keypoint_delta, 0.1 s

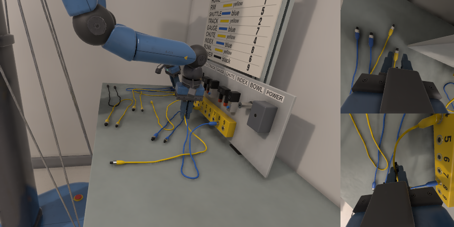R 91 297 727, -1 99 14, 99 -1 14, 10. L 71 299 1164, 37 91 20, 47 0 -88, 27. Base. Camera 362, 4 38 92, 99 -12 0

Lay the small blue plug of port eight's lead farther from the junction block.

R479477478504500499482500502 L500500500 B500500500
